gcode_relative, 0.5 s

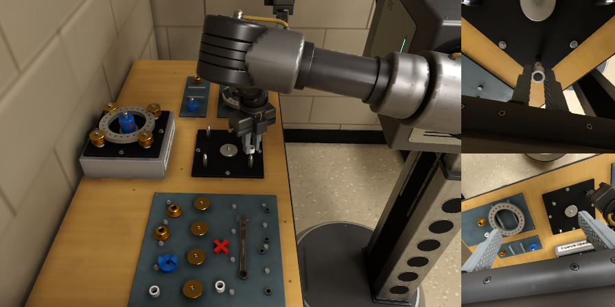R 358 -146 314, 0 0 -100, 0 100 0, 110. L 413 27 78, 0 0 -100, -82 -58 0, 19. Base. Camera 399 752 727, 7 -73 -68, -100 -10 0

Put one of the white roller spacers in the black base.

T2 G91 G1 X-0.7 Y0.4 Z-9.5 A0.0 B0.0 C0.0 S0.0
